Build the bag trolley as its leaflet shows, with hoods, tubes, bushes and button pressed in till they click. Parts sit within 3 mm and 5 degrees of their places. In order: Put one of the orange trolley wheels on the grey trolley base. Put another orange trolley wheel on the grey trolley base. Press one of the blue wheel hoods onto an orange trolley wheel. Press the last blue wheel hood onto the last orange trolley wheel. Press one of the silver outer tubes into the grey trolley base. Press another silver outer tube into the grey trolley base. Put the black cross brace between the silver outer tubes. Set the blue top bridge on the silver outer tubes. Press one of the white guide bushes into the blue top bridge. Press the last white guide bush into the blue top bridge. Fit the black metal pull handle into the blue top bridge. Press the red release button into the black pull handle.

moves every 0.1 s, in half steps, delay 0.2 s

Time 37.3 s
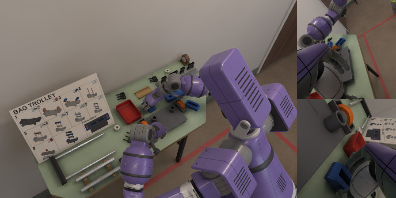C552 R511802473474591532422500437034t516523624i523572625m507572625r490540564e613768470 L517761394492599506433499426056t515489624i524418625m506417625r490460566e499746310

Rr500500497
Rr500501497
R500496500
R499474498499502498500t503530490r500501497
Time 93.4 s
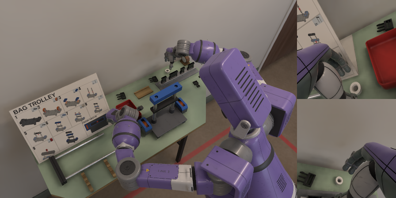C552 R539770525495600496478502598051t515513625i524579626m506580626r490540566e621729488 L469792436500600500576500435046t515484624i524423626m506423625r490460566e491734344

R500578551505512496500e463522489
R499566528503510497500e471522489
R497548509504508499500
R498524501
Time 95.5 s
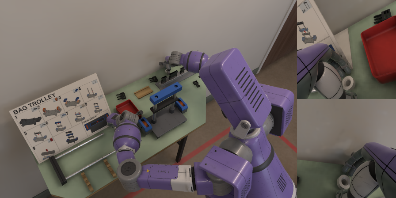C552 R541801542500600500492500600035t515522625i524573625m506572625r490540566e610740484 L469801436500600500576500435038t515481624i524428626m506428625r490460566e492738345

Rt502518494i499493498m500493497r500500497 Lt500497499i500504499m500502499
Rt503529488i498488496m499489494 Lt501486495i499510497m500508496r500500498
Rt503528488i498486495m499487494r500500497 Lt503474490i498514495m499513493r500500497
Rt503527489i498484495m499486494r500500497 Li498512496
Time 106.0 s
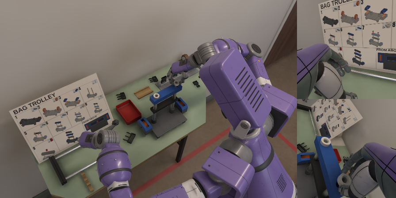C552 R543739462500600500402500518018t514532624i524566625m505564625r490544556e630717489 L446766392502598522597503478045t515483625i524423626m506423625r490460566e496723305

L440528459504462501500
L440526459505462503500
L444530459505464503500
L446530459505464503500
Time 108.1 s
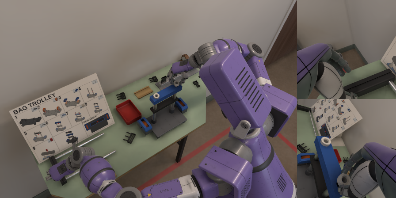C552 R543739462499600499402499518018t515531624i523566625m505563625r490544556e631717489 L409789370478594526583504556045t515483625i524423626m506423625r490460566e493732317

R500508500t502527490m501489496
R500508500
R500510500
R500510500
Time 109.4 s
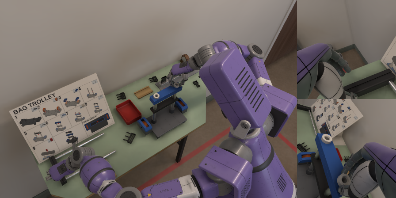C552 R543742462499600498402499519018t514531624i523566625m506564625r490544556e632719489 L409789370478594526583504556045t515483625i524423626m506423625r490460566e493732317

R500498500t501500500i500499500m500499500
R500496500t500499500i500501500m500501500
R500494500t500499500i500502500m500502500
R499490498t500499500i500502500m500503500
R499486498t500498500i500503500m500503500
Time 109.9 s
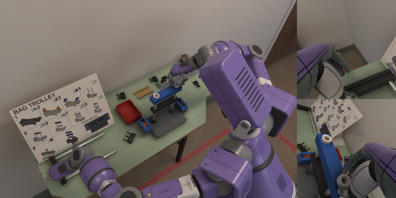C552 R543742462499600498402499519022t514528625i523567625m506565625r490544556e632719489 L409789370478594526583504556045t515483625i524423626m506423625r490460566e493732317

R501484497t500493500i500506500m500505500r500498504
R504486499t500494500r500497506
R510492499i500502500r500497507
R518498496i500499500r500499505
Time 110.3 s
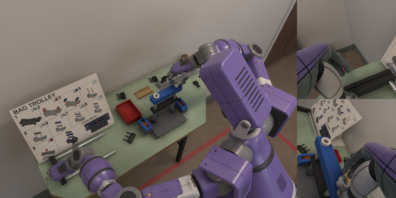C552 R543739461499600498402499519028t514526625i524570625m506568625r490543557e631718489 L409789370478594526583504556045t515483625i524423626m506423625r490460566e493732317

R518500496t501500500i500498500r500500504
R512502498
R506504500
R503510501r500500501
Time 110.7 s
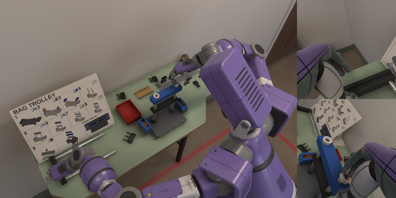C552 R546738461499600498402499519034t515522624i524572625m506571625r490540565e634717489 L409789370478594526583504556045t515483625i524423626m506423625r490460566e493732317

R501514502
R503516501i500498500
R503516501i499497500
hold
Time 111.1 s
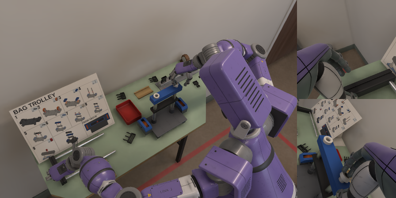C552 R546739461498600498402498518035t515522624i524573625m506571625r490540566e635718489 L409789369478594526583504556045t515483625i524423626m506423625r490460566e493732317

Ri499496500
Ri499495500
R503508503
R503498503501500496500i499495500m500501501
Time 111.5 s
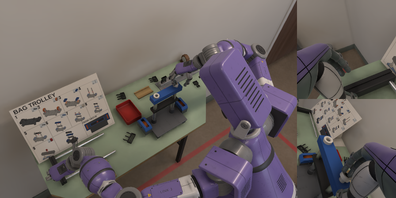C552 R546739460497600498402497518035t515522624i524574625m506571625r490540566e635718489 L409789369478594526583504556045t515483625i524423626m506423625r490460566e493732317

R503494503i499494500
hold
Ri499496499m500500499
hold
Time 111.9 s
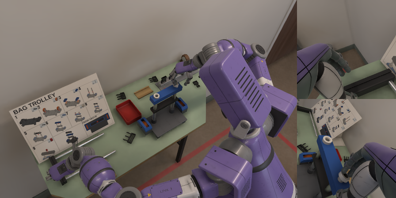C552 R547738461498600498402498518034t515522624i524571626m506572626r490540566e635718489 L409789370478594526583504556045t515483625i524423626m506423625r490460566e493732317

hold
Ri500499499
Ri500502500
Ri501503501
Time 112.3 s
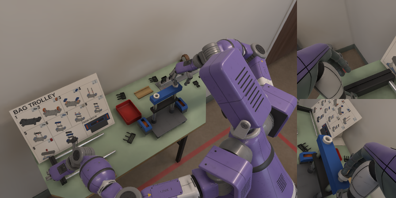C552 R547738461499600498402499518033t515522624i523568625m506572625r490540566e635717489 L409789370478594526583504556045t515483625i524423626m506423625r490460566e492732317

Ri501503501
R500496500
R500490500
R500480500
R500476500
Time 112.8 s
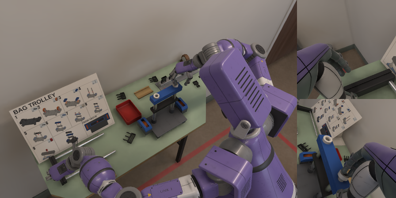C552 R547738461499600498402499518034t515522624i524571626m506572625r490540566e635717489 L409789370478594526583504556045t515483625i524423626m506423625r490460566e493732317

R501476497
R501480497
R500488500
hold
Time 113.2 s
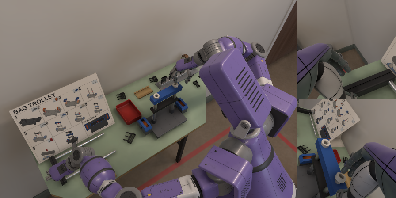C552 R547733461499600498402499518034t515522624i524571626m506572625r490540566e633716489 L409789370478594526583504556045t515483625i524423626m506423625r490460566e493732317

hold
R500500500
Rt500497500i500503500m500502501
R498496501501510497500t500495500i500505500m500504501
R498492501502520493500m500504500
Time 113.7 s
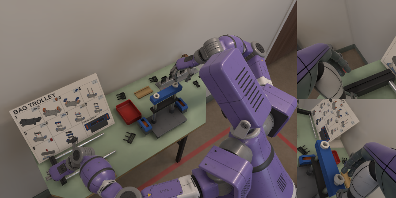C552 R547732461499600498402499518035t515522624i524571626m506572625r490540566e633715489 L409789370478594526583504556045t515483625i524423626m506423625r490460566e493732317

R494488500503526491500
R492488501504530488500
R487492500506532487500e449466494
R484498501506532487500
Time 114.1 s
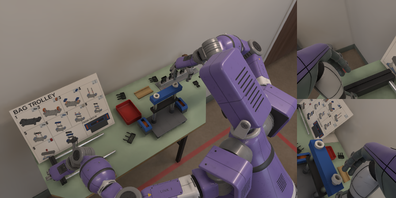C552 R546730461504600500406504533044t515517624i524576626m506576625r490540566e628712489 L409789370478594526583504556045t515483625i524423626m506423625r490460566e492732317

R483502499506534487500
R484504501504534488500e451472487
R484506501504532488500e459462484
R484508501506532487500e460458482
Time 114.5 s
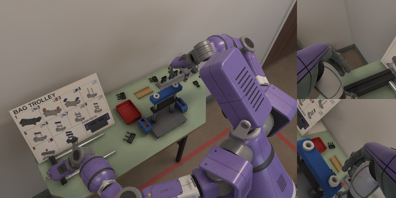C552 R543730461514599501418511556044t515517624i524576626m506576625r490540566e617707487 L409789370478594526583504556045t515483625i524423626m506423625r490460566e493732317

R485510501506532485500e460460480
R485506501504532488500e463460478
R486510502505532490500e465464478
R488512502505530490500e467468477
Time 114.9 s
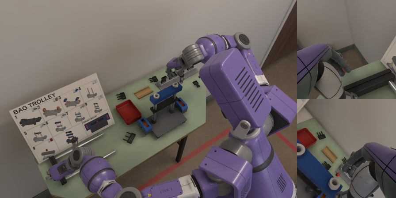C552 R540731461524597500435516574044t515517624i524576626m506576625r490540566e608698484 L409789370478594526583504556045t515483625i524423626m506423625r490460566e492732317

R490506501503524491500e472474480
R494504500502518493500e480480483
hold
R498500501502502499500
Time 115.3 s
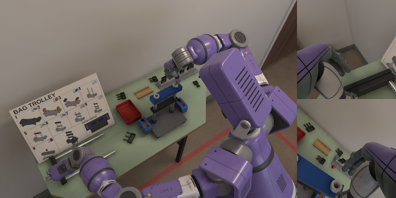C552 R538733462531595497453518586044t515517624i524576626m506576625r490540566e601691479 L409789370478594526583504556045t515483625i524423626m506423625r490460566e493732317

hold
hold
R504518501498500501500e508500504
R511534501e516492503
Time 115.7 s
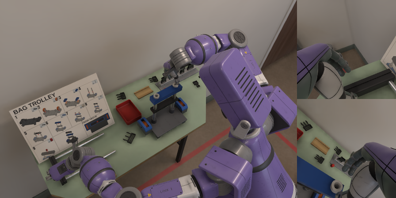C552 R538733462531595497455517588044t515517624i524576626m506576625r490540566e600690478 L409789370478594526583504556045t515483625i524423626m506423625r490460566e492732317

R515538501e518490503
R515532499e513490500
R508518497e509494501
R502506499e502496499
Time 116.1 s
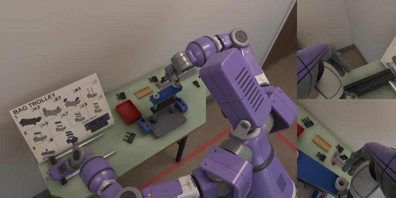C552 R540739462531595496455518588044t515517624i524576626m506576625r490540566e602689478 L409789370478594526583504556045t515483625i524423626m506423625r490460566e492732317

hold
hold
Rt500504500i500496500m500498500
Rt500510500i500491500m500492500
Rt500513500i500487500m500488500
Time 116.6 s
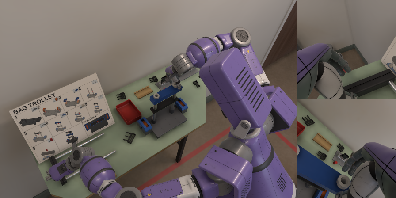C552 R541741462531595496455518588044t515517624i524576626m506576625r490540566e603688478 L409789370478594526583504556045t515483625i524423626m506423625r490460566e493732317

Rt500511500i500493500m500488500
Rt500504500i500493500m500495500
Rt500500499i499497499m500501500
Rt501509497i499493498m500497498r500500499
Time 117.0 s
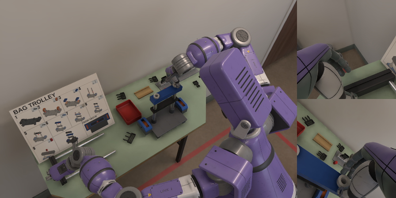C552 R541741462531595496455518588023t515528625i524566626m506565625r490540566e603688478 L409789370478594526583504556045t515483625i524423626m506423625r490460566e493732317

Rt502518494i498490497m500493497r500500497
Rt502517495i499492497
Ri498491498r500500497
Ri498491497r500500497
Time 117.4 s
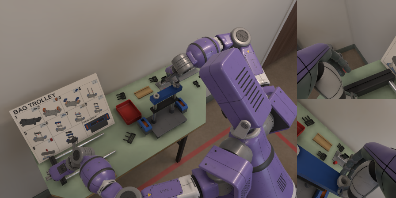C552 R541741462531595496455518588020t515529624i524564626m506564625r490540565e603688478 L409789370478594526583504556045t515483625i524423626m506423625r490460566e493732317

hold
Rr500500497
R500500500498500501500
R502500499501500508500t502516496r500501497
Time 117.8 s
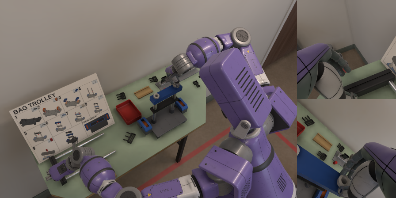C552 R541741462531595496455518588020t515529624i524564625m506564625r490541561e603688478 L409789370478594526583504556045t515483625i524423626m506423625r490460566e493732317

R504500501501500516500
R506500500502500520500
R506500500503500522500t502517495m499493498r500501498
R506500500501500523500
